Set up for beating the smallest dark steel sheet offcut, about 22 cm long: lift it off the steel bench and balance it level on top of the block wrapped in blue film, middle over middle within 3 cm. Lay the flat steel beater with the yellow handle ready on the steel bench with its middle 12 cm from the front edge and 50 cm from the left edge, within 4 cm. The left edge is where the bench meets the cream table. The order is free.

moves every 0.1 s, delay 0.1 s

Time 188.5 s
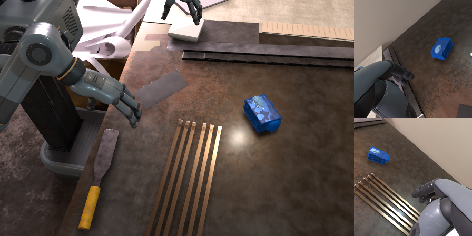C553 R463640360500600499599500483096t517487622i529606624m506607625r482607621e375653346 L505650470500600500401500517096t517513622i529394623m506393625r482393621e461631559

hold
R500498500 L500499500
R500495500e500495500 L500495500e500495500
R500490500e500490500 L500489500e500489500
R500485500e500485500 L500485500e500485500
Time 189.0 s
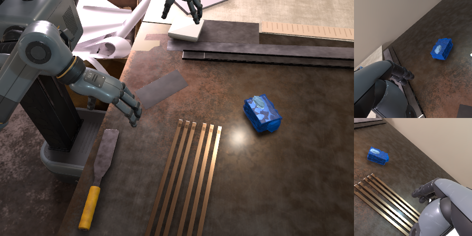C553 R463639360500600499599500483096t517487622i529606624m506607625r482607621e375652346 L505649470500600500401500517096t517513622i529394623m506393625r482393621e461630559

R499481501e500482500 L499481501e500482500
R500477501e500478500 L499477500e500479500
R500475500e501475500 L500475500e500477499
R500477500e500478500 L500477500e500479499
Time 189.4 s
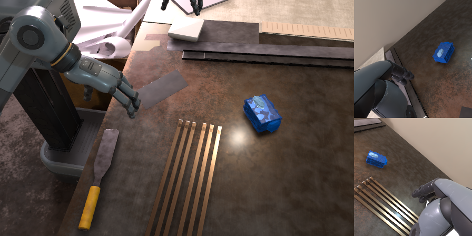C553 R463629360500600499599500483096t517487622i529606624m506607625r482607621e375644346 L505640470500600500401500517096t517513622i529394623m506393625r482393621e461622559

R500480500e500480500 L500480500e500481500
R500482500e500482500 L500482500e500482500
R500482500e500483500 L500482501e500482501
R500479500e500480500 L500479501e500480500
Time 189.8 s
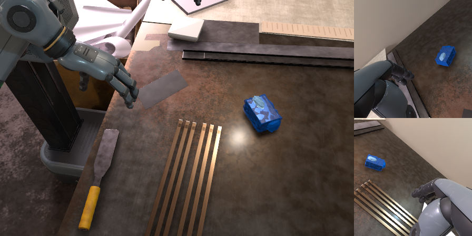C553 R463621360500600499599500483096t517487622i529606624m506607625r482607621e375635346 L505631470500600500401500517096t517513622i529394623m506393625r482393621e461614559

R500479500e500479500 L500479500e500479500
R499479500e500479500 L500479500e500479500
R499480500e500480500 L500481500e500480500
R500481500e500481500 L500482500e500481500
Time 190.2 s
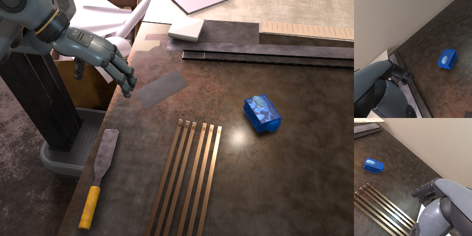C553 R463611360500600499599500483096t517487622i529606624m506607625r482607621e375626346 L505621470500600500401500517096t517513622i529394623m506393625r482393621e461605559

R500481501e500481500 L500480500e500481500
R500480501e500481500 L500480500e500480500
R500480500e500480500 L499480500e500480500
R500480500e500480500 L499480500e500480500
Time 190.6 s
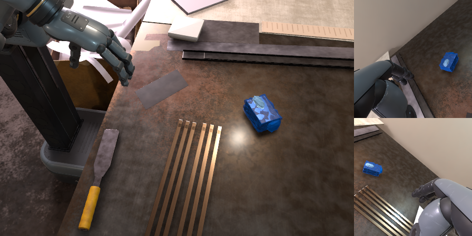C553 R463603360500600499599500483096t517487622i529606624m506607625r482607621e375617346 L505613470500600500401500517096t517513622i529394623m506393625r482393621e461596559

R500480500e500480500 L500480500e500480500
R500480500e500481500 L500481500e500480500
R500480500e500481500 L500481501e500480500
R500480500e500480500 L500480501e500480500
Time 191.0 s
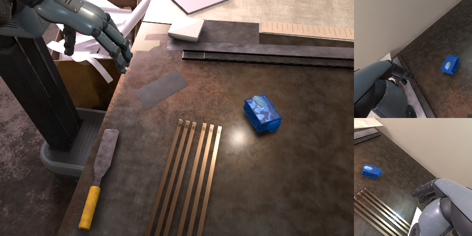C553 R463594360500600499599500483096t517487622i529606624m506607625r482607621e375608346 L505604470500600500401500517096t517513622i529394623m506393625r482393621e461587559

R500479500e499479500 L500479500e500479500
R499480500e499480500 L500480500e500479500
R499483500e499483500 L500482500e500480501
R500488500e499487500 L500488500e500484501
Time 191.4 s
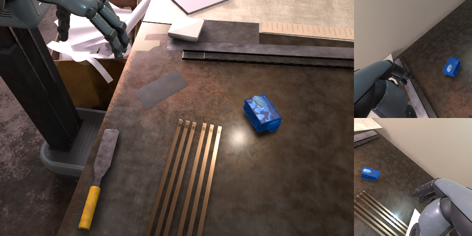C553 R463585360500600499599500483096t517487622i529606624m506607625r482607621e375599346 L505595470500600500401500517096t517513622i529394623m506393625r482393621e461578559

R501493501 L500493500
hold
R500499500
hold
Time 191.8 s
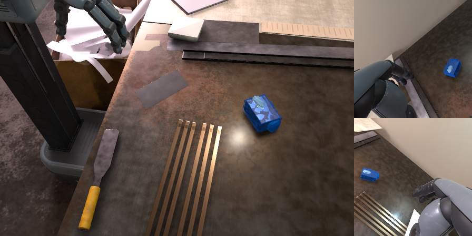C553 R463583360500600499599500483096t517487622i529606624m506607625r482607621e375596346 L505593470500600500401500517096t517513622i529394623m506393625r482393621e461574559

hold
R501511510500498500500
R504524520500496500500
R507533527500495500500
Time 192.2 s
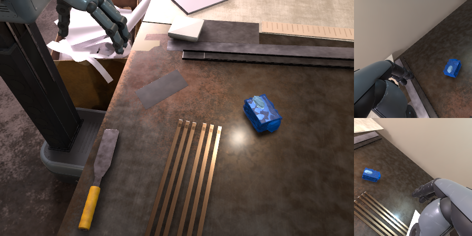C553 R463586363500600499599500485096t517487622i529606623m506607625r482607621e374597346 L505593470500600500401500517096t517513622i529394623m506393625r482393621e461574559

R509536531501494500500
R511538532501493500500
R512539532501493500500
R511539532501493500500
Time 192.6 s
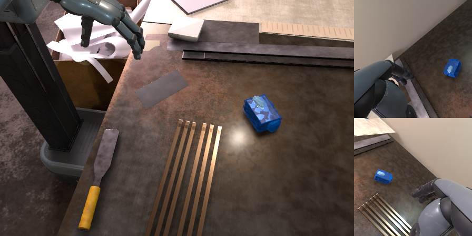C553 R468603376500600500600500495096t517487622i529606623m506607625r482607621e374604347 L505593470500600500401500517096t517513622i529394623m506393625r482393621e461574559

R509538533501493500500
R509537533501493499500
R510537534501493499500
R512538534501493500500
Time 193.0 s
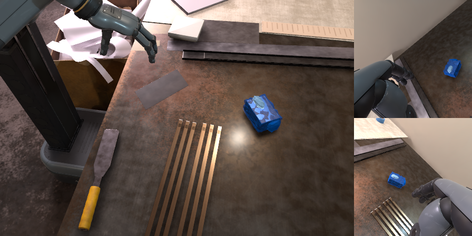C553 R472619390499600501600501505096t517487622i529606623m506607625r482607621e375606347 L505593470500600500401500517096t517513622i529394623m506393625r482393621e461574559

R513539534501493500500
R512538533501493499500
R511537533501493499500
R510537533501493499500
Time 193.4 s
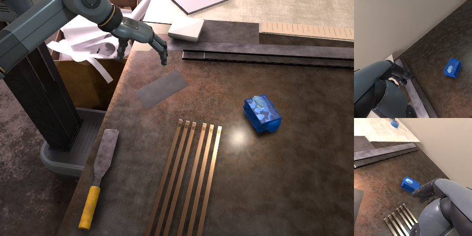C553 R478636405499600502599501516096t517487622i529606623m506607625r482607621e381609347 L505593470500600500401500517096t517513622i529394623m506393625r482393621e461574559

R509539533501493499500
R511539533501493499500
R513540533500493500500
R512540532500493500500
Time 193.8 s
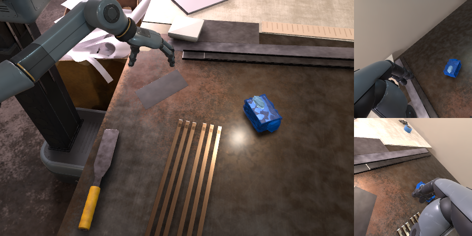C553 R482653419499600503596500526096t517487622i529606623m506607625r482607621e390620352 L505593470500600500401500517096t517513622i529394623m506393625r482393621e461574559

R511540532501493499500
R510540533501493499500
R509541535501493499500
R510540534500493500500
